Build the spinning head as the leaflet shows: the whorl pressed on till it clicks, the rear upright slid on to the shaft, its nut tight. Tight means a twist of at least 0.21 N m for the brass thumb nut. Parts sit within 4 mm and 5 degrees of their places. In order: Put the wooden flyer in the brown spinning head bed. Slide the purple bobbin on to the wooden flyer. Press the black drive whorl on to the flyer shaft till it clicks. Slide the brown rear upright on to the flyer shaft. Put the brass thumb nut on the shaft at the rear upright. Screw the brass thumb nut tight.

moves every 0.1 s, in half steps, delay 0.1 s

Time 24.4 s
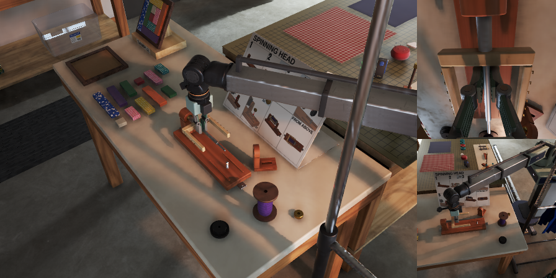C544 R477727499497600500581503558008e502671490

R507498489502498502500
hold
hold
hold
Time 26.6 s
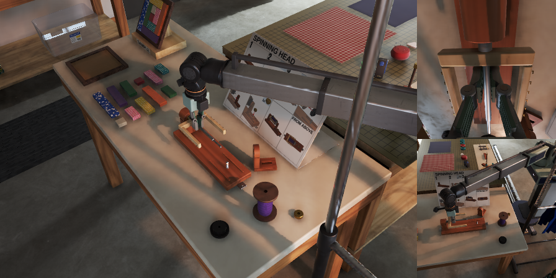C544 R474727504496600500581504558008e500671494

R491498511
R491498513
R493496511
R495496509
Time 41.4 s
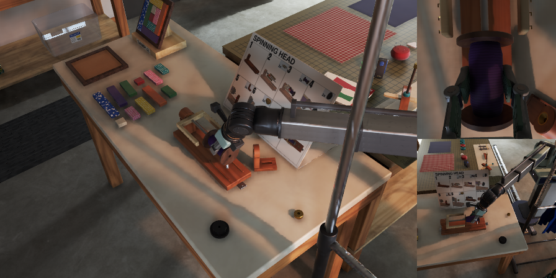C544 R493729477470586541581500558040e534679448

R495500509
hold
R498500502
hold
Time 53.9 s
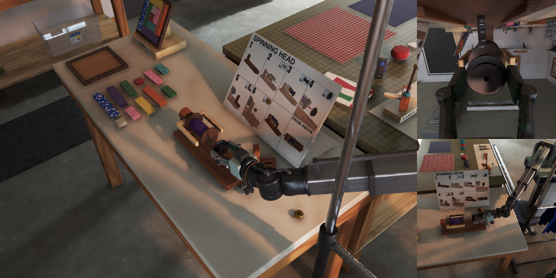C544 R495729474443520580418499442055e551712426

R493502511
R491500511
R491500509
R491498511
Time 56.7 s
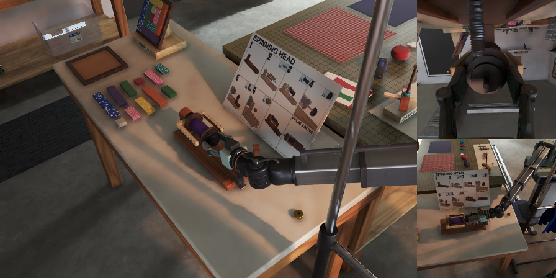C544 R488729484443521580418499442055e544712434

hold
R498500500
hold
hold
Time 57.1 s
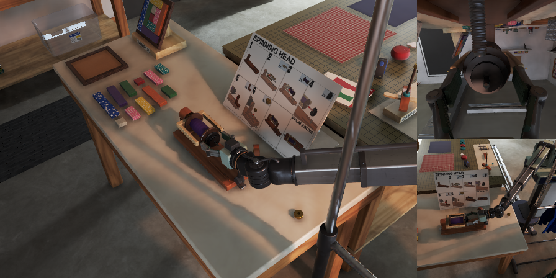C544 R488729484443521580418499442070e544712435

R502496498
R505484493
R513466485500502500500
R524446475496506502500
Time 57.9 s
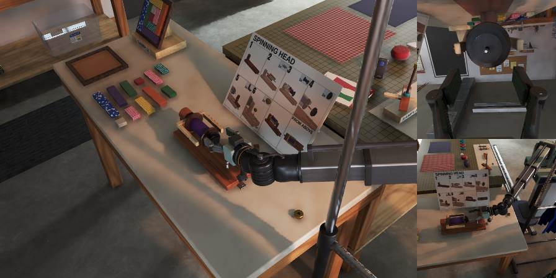C544 R492719480448523582415495448070e546703430

R530494497464544518500
R528498499464544518500
R528500499464544518503
R526500499464546518500
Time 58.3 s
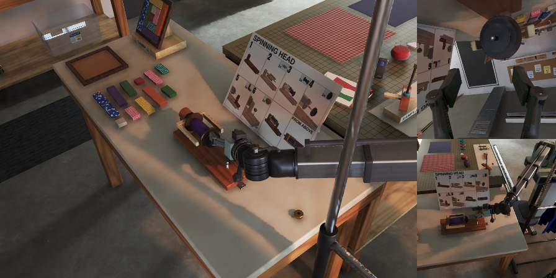C544 R498717479465536587407478472070e542695427

R526502497464546518500
R526502497462546518496
R526502497462544518500
R528502499462544518500
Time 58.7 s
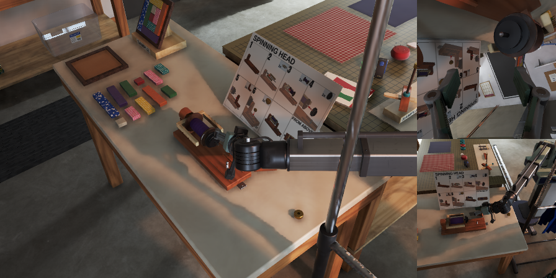C544 R502718479483551584406465502073e536687428

R528502499464544518500
R526502497464544518500
R526504497464544518500
R526502497464544518500
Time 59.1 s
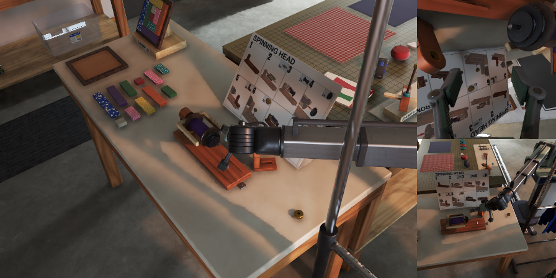C544 R506718478496567574415459533068e533680432

R526502499462544518503
R526502497461544516503
R526502497462544518503
R526502497464544518495
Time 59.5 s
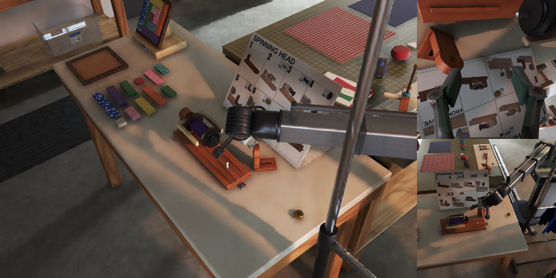C544 R511718478505581558431461561071e532673440

R526502497464544518494
R526502497464544518500
R524500498462544518500
R524500498462544518500
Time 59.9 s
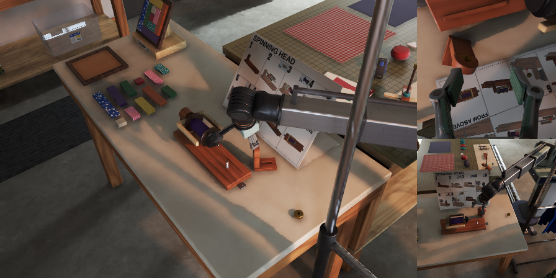C544 R515719478509592538453470583065e534668450

R524500496462544518500
R524502496464544518500
R522500496465542516500
R518500498469536513500
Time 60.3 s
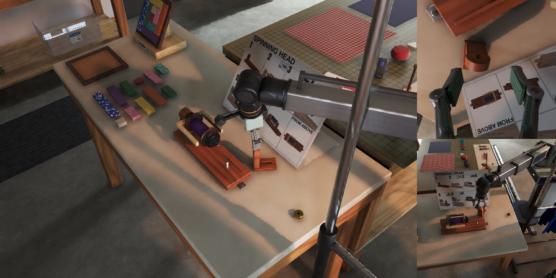C544 R519719477505599516478486597065e539665460

R514500499477526510500
hold
R504500498494506503500
hold
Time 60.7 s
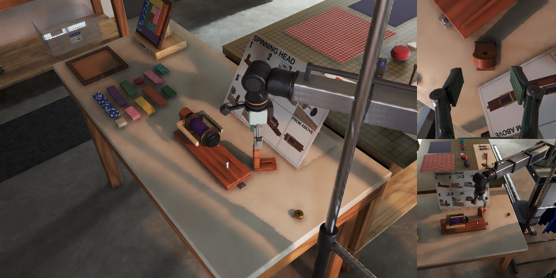C544 R522719477500600501496499600065e545664467

hold
hold
R500514500500500500503
R500530500500500500495
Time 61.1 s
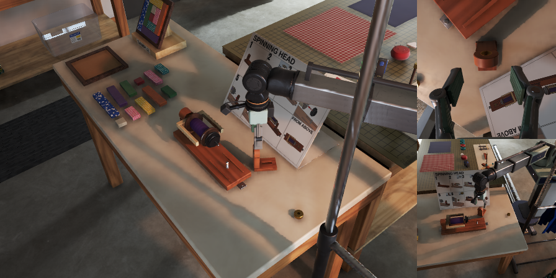C544 R522719476500600500496500600065e545664467

R500554500
R500568500500500500490
R500574498
R500568500
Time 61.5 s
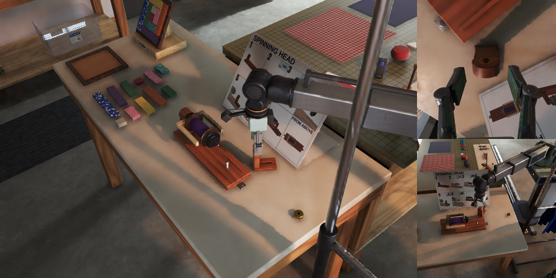C544 R522727476500600500497500600058e545670468

R500560500
R500548500
R500532500
R500516500500500500503
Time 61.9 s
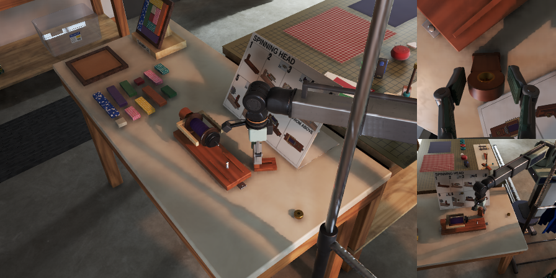C544 R522737476500600500497500600058e545679467

R500504500500500502503
R500500500500500500496
R500500500500500500460
R500500500500500500460
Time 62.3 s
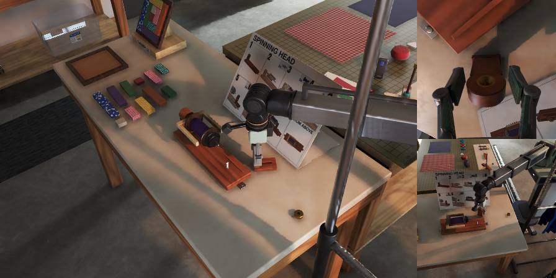C544 R522738476500600500497500600053e545681467

R500500500500500500460
R500500500500500500490
R500500500500500500490
R500500500500500500490
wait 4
R498486500
R498468500
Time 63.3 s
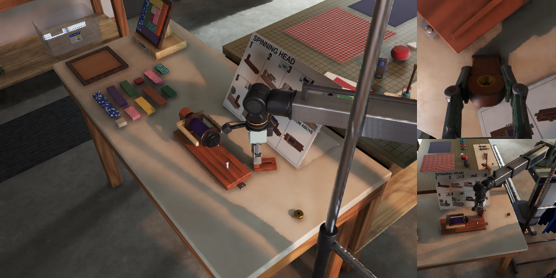C544 R522738476500600500497500600039e545681467

R496440500500502500500
R492424499500508500500
R476422496500528500500
R453434493500550500500
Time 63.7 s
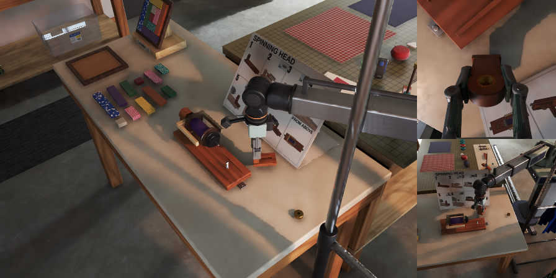C544 R521731476500600500498500600039e544674468

R437458490500570500500
R427478489500580500500
R425492490500584500500
R425498490500586500500
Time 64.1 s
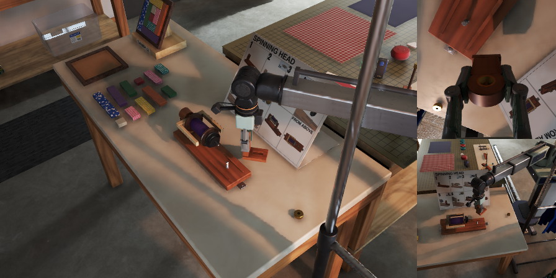C544 R512722475500600500531500595039e536667467

R425502492500584500500
R425504497500580500500
R437510508498558502500
R454514519498536502500
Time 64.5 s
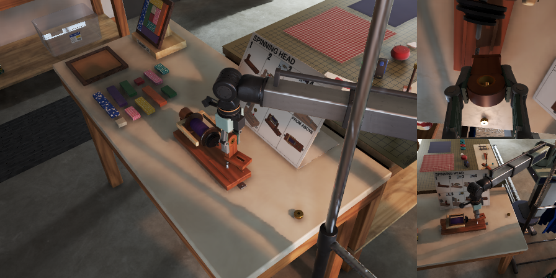C544 R500722474500600500571500571039e523667466

R474512519
hold
hold
hold
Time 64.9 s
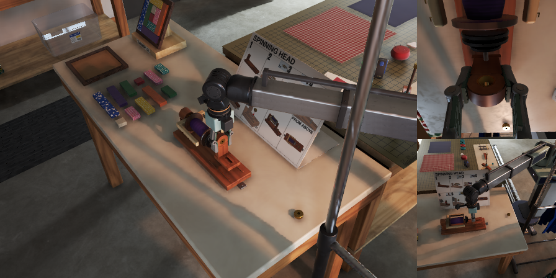C544 R494724476499600500581501558039e518669469

hold
R500502500502500498500
R502506498
R502512498504500496500
R502514498
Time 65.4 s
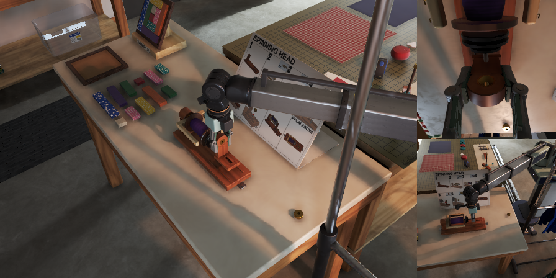C544 R494725476500600500581500558039e517669468

R500516500504500496500
R498516500504500496500
R498516500504500496500
R498516498504500496500
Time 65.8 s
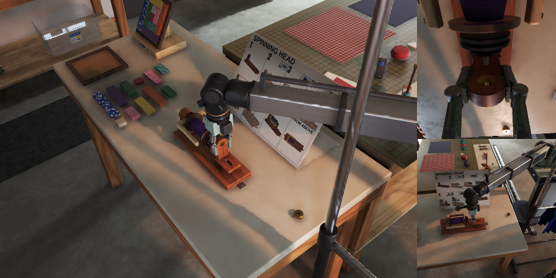C544 R494727476503600502581497558039e516671467

R500514498504500496500
R500514500504500496500
R500514500502500496500
R500514500
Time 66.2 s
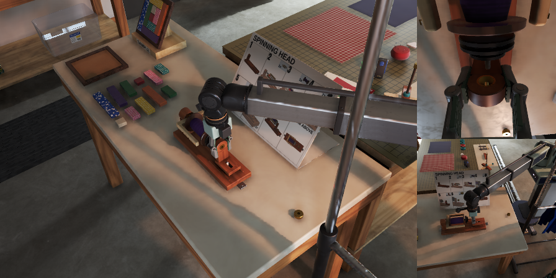C544 R494730476505600504581494558039e515673466

R500512500
R500508498
R498506498
R500504498498500502500
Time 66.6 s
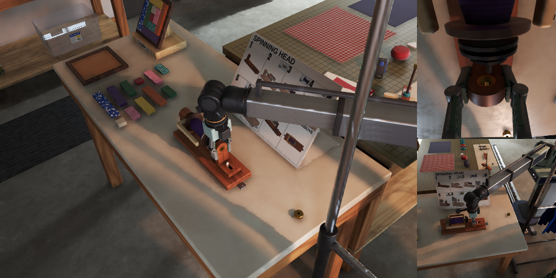C544 R493732476506600504581493558039e514675466

R500504500497500506500
R504504502495500509500
R504504504493500509500
R503502506495500507500
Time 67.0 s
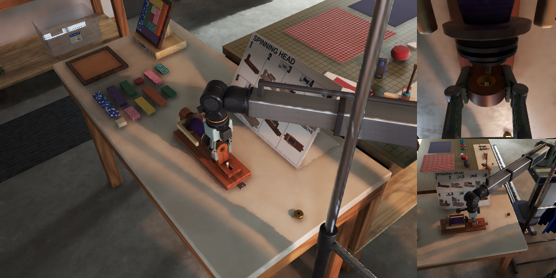C544 R494732476503600502581497558039e515676467

R499502508
R497500510
R493500511
R493498513
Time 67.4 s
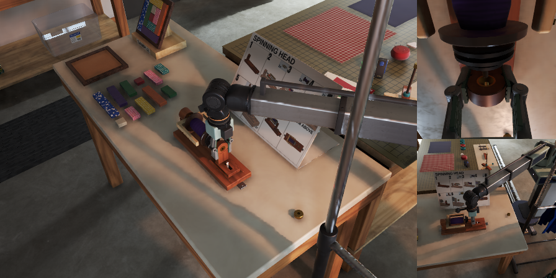C544 R494733477500600500581500558039e517676469

R493498513
R493500513
R493500513
R493500511
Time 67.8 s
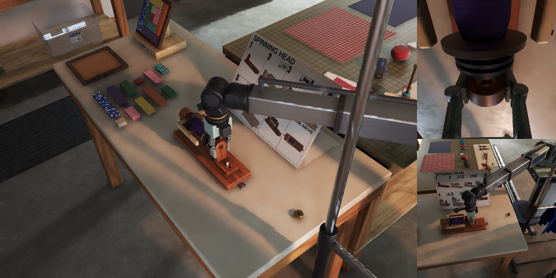C544 R492733479500600500581500558039e516676471

R493500509
R495500509
hold
R498500504
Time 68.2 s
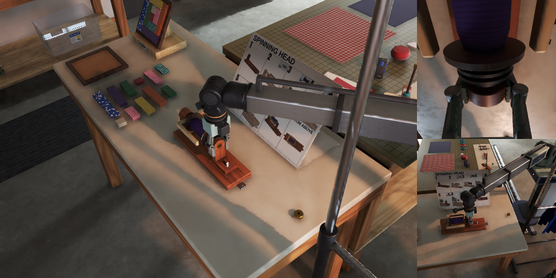C544 R491733480500600500581500558039e515676472

hold
hold
R500502502502500500517
hold
hold
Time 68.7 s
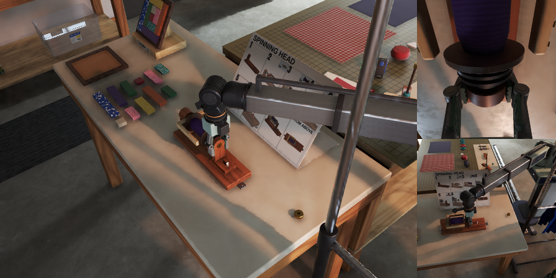C544 R491733481500600501581500558049e514676472

hold
R500496498
R500482498
R502462498
R506434495500498500500
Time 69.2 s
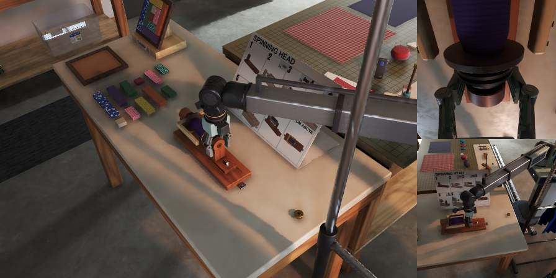C544 R491732481500600501581499558056e514676472

R517418486500492500500
R542432460498468500500
R569462431498442500500
R591494410500422500500
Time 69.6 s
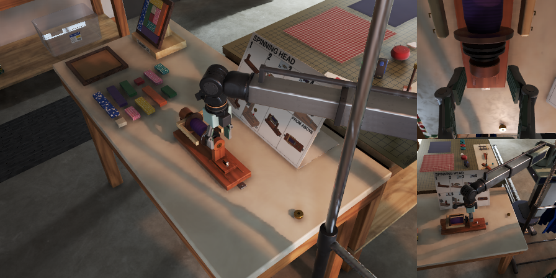C544 R493721479500600501578499562056e517666470

R601514403500414500500
R605526405500410500500
R605532405500410498503
R605532403500408498500
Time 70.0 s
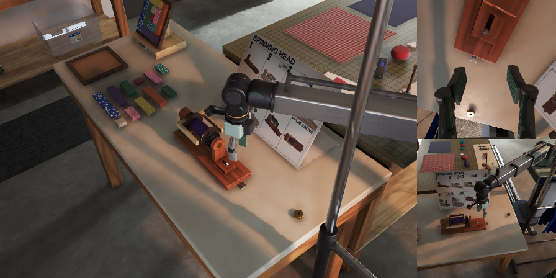C544 R509721464500600501542500591056e533666456

R603532401500408498500
R600532399500408500496
R600534399500410500495
R598534398500412500500
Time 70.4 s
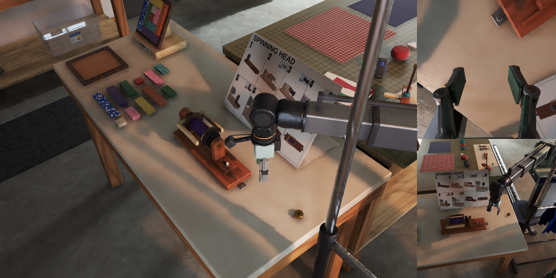C544 R526727448500600501491499600059e550671442

R595530402498414498500
R582526415498424498500
R568520433498438500500
R550516455500456500500
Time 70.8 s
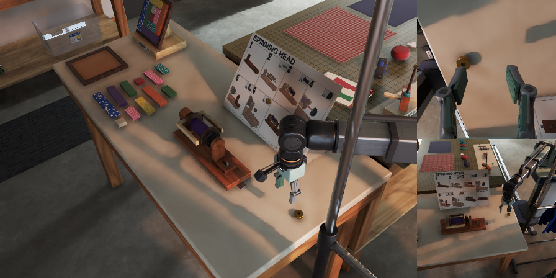C544 R541732432500600500445500584054e566676427

R533510471500472500500
hold
R507502493
R502500498
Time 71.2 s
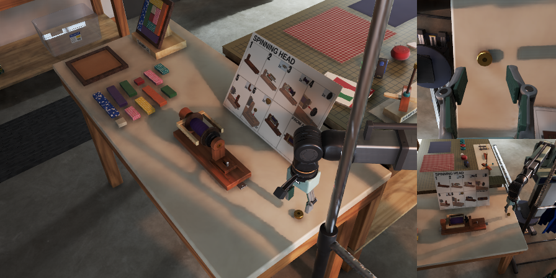C544 R548734425499600500429499571054e573677422

hold
hold
R500516500500500500497
R500532500500500500492
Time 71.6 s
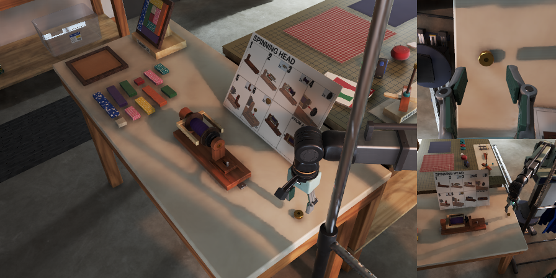C544 R548734425500600500429500571054e573677422

R500554502
R500562502
R502562502
R502550500
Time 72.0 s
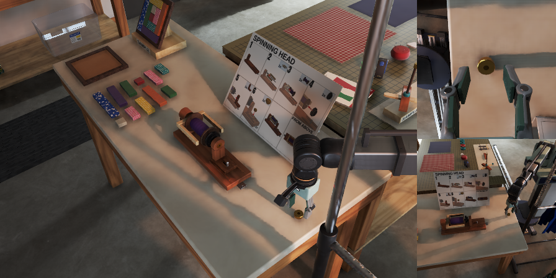C544 R548742425500600500429500571046e573683422

R502532500
R500514500500500500503
R500504500500500500503
R500502500500500500503
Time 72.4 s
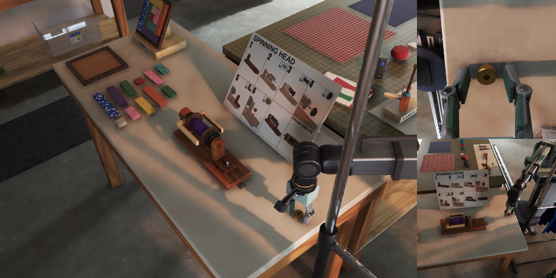C544 R549748425500600500429500571046e573689422

R500500500500500500460
R500500500500500500460
R500500500500500500460
R500500500500500500460
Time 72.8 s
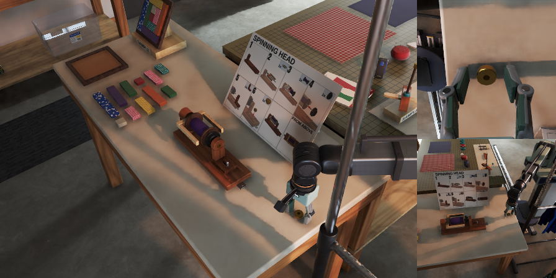C544 R549748425500600500429500571043e573689422

R500500500500500500466
hold
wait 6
R498482502
R495462507
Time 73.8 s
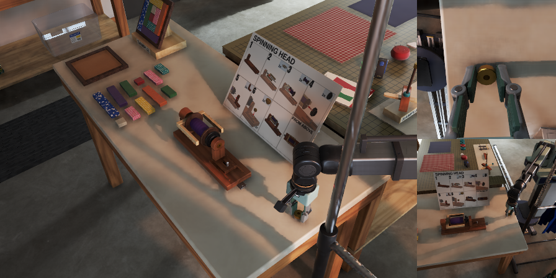C544 R549748425500600500429500571027e573689422

R482436524500498500500
R466424546500496500500
R440430566500486500500
R418446581500476500500
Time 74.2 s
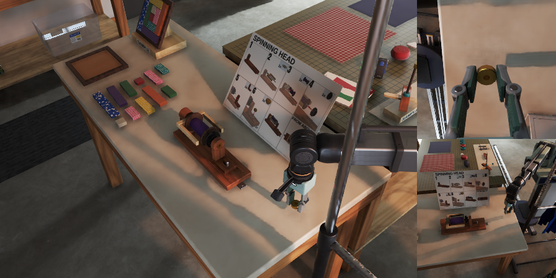C544 R545738430499600500428499570027e571682425

R398468589500466500500
R391482591500460500500
R387490592500456500500
R384492590500454500500
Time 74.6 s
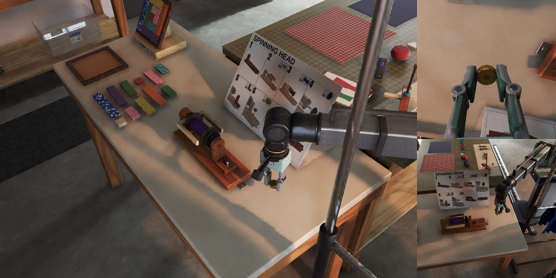C544 R529732444500600500416500555027e556676437

R384490590502454500500
R386488588502456500500
R392490585502458502500
R402496580500462502500
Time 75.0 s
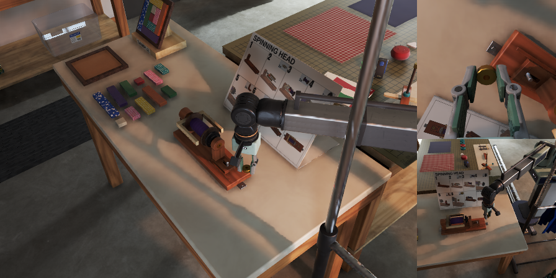C544 R510731459500600500405500531027e537675450

R424508566500474502500
R449518549500486500500
R473518529500494500500
hold
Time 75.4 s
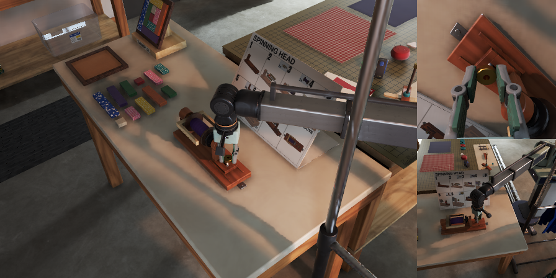C544 R498732469500600500402500517027e523675461

hold
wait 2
R500502500
R500506502
R501508506
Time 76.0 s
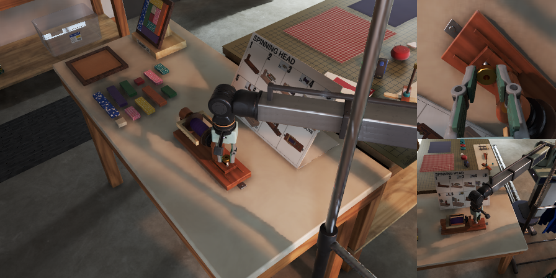C544 R497733470500600500401500517027e521676463

R501510508
R501510506
R502512504
R502512502
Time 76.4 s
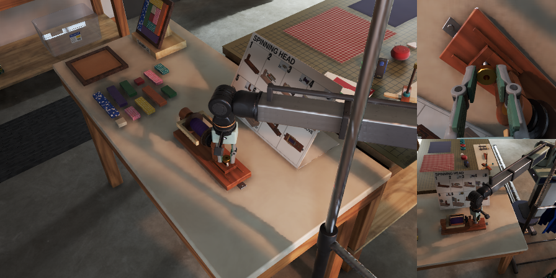C544 R497734471500600500401500517027e521678464

R500512500
R500516500
R500500500
hold
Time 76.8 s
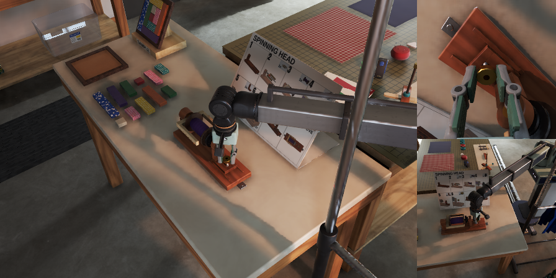C544 R497735471500600500401500517027e521679464

hold
hold
hold
hold
